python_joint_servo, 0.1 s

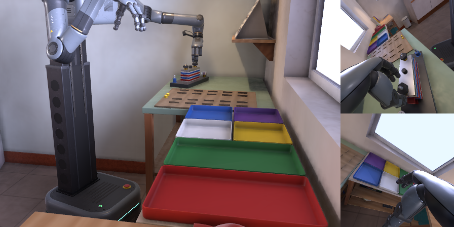R joints 11 18 -3 143 14 -115 20, 454 -247 1161, 0 0 -100, 100 0 0, 96, tips 17 -13 122, 29 106 123, 6 107 125, -18 107 121. L joints -14 65 17 72 103 -88 -95, 337 614 943, 0 0 -100, -42 91 0, 45, tips 17 -16 124, 26 -77 124, 6 -78 125, -13 -40 66. Torso joints 786. Base. Camera 1195 -1297 1198, -46 85 -28, 88 47 0
right.servo_j([0.198, 0.315, -0.050, 2.502, 0.253, -2.008, 0.346])
right.gripper.move(0.096)
right.move_thumb(0.017, -0.013, 0.122)
right.move_index(0.029, 0.106, 0.123)
right.move_middle(0.006, 0.107, 0.125)
right.move_ring(-0.018, 0.107, 0.121)
left.servo_j([-0.239, 1.133, 0.305, 1.250, 1.799, -1.539, -1.665])
left.gripper.move(0.045)
left.move_thumb(0.017, -0.016, 0.124)
left.move_index(0.026, -0.077, 0.124)
left.move_middle(0.006, -0.078, 0.125)
left.move_ring(-0.013, -0.040, 0.066)
torso.move(0.786)
base.move(0.000, 0.000, 0.000)

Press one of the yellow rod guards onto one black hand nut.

right.servo_j([0.198, 0.315, -0.049, 2.502, 0.254, -2.008, 0.345])
left.servo_j([-0.339, 1.138, 0.376, 1.416, 1.824, -1.517, -1.562])
left.gripper.move(0.046)
left.move_thumb(0.017, -0.015, 0.124)
left.move_index(0.027, -0.078, 0.125)
